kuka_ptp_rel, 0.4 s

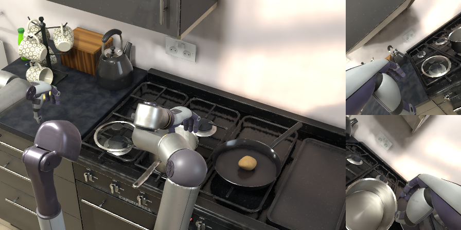R joints -23 14 114 -82 60 94, 540 -256 205, 14 -25 -96, 84 -48 25, 39, tips 17 23 137, 25 79 138, 5 79 138, -14 81 134. L joints -16 14 88 -20 39 2, 568 210 243, 13 -5 -99, -94 32 -14, 79, tips 16 -3 137, 27 -99 138, 5 -99 138, -16 -100 134. Camera -685 -311 1272, 78 6 -63, 9 -100 2

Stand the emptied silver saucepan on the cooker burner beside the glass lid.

R: PTP_REL {A1 -11.42, A2 10.24, A3 -0.52, A4 -0.48, A5 17.94, A6 24.14}
R: GRIP(39.2)
L: GRIP(79.7)
